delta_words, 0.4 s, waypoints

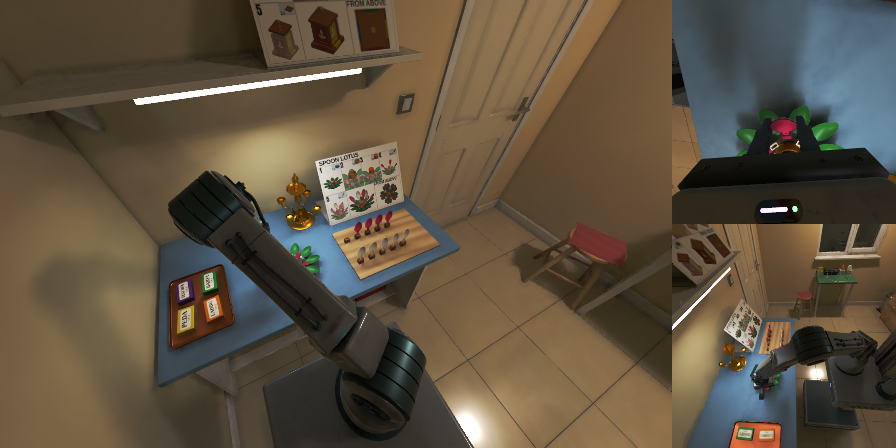R -233 759 490, 4 100 0, -62 2 78, 34. Base. Camera 1627, 0 72 69, 100 0 0

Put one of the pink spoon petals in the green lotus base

R right 1 down 1 away 1 tipaway 0 open 18 B500500500
